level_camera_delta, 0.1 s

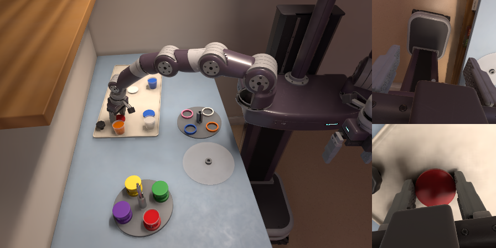R -331 832 858, -22 97 11, 47 1 88, 58. L 429 530 394, 0 100 0, -100 0 0, 94. Base. Camera 853, 0 72 70, 100 0 0

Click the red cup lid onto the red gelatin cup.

R500498500500500500486 L500500500
